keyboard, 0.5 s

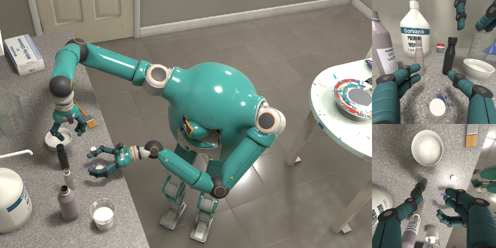R -314 1079 865, -1 100 -1, 82 1 58, 44, tips 0 -31 146, 12 30 146, -12 30 146. L -234 1175 808, -96 15 -24, -24 -1 97, 53, tips 0 36 146, 12 -34 147, -12 -34 147. Camera 1246, 8 75 66, 100 -10 0

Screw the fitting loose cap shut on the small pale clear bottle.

R> d34 f16 w26 q48 L> d22 f1 s38 q1
